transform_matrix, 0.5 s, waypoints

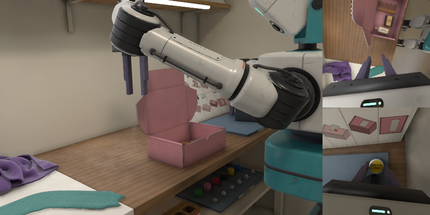R 587 -592 27, 20 -5 -98, -24 -97 0, 55. L 491 204 256, 0 0 -100, -95 -32 0, 39. Base. Camera -168 806 380, 67 -72 -20, -74 -67 -4
right matrix: 0.949 -0.241 0.201 0.587 -0.236 -0.971 -0.049 -0.592 0.207 -0.001 -0.978 0.027; gripper: 0.055
left matrix: 0.317 -0.949 0.004 0.491 -0.949 -0.317 0.001 0.204 0.000 -0.005 -1.000 0.256; gripper: 0.039
base: 0.000 0.000 0.000

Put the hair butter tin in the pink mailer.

right matrix: 0.949 -0.241 0.201 0.590 -0.236 -0.970 -0.049 -0.591 0.207 -0.001 -0.978 0.031; gripper: 0.049
